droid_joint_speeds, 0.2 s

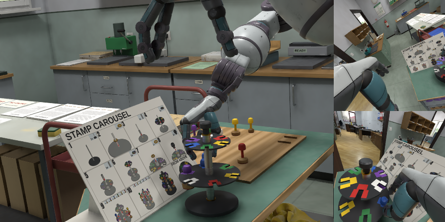R joints 110 25 -109 105 54 -37 78, 654 170 130, -16 30 -94, 87 49 1, 22, tips 21 27 153, 22 86 155, 9 53 89. L joints 32 74 34 111 79 -103 11, 511 606 488, 0 0 -100, -100 0 0, 119, tips 21 14 152, 30 -130 154, 6 -130 154. Torso joints 499. Base. Camera 241 1377 590, 38 -89 -25, -93 -37 -10

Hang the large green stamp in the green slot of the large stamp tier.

[0.22, 0.36, -0.09, 0.10, 0.37, 0.12, -0.33, 0.83, -0.001, 0.014, 0.000, 0.000, 0.000, 0.000, 0.000, -0.005, 0.005, 0.01, 0.01, 0.00, -0.01, 0.01, 0.00, 0.00, 0.00, 0.000, 0.000, 0.000, 0.000, 0.000, 0.000, 0.000, 0.000, 0.000, -0.006, 0.000, 0.000, 0.00]
